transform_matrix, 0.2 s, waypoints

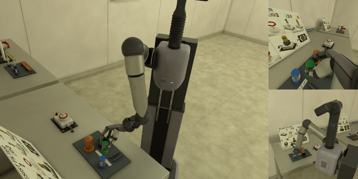R 473 -197 92, 67 -23 -71, -33 -94 0, 22, tips 13 21 104, 20 55 105, 6 56 105, -8 35 48. Base. Camera 1086 56 776, -83 -20 -52, -27 96 7
matrix: 0.669 -0.330 0.667 0.473 -0.235 -0.944 -0.231 -0.197 0.705 -0.002 -0.709 0.092; gripper: 0.022; thumb: 0.013 0.021 0.104; index: 0.020 0.055 0.105; middle: 0.006 0.056 0.105; ring: -0.008 0.035 0.048
base: 0.000 0.000 0.000

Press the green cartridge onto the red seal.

matrix: 0.668 -0.330 0.667 0.472 -0.235 -0.944 -0.231 -0.199 0.706 -0.002 -0.708 0.114; gripper: 0.007; thumb: 0.014 0.031 0.102; index: 0.019 0.051 0.104; middle: 0.005 0.051 0.104; ring: -0.008 0.036 0.047
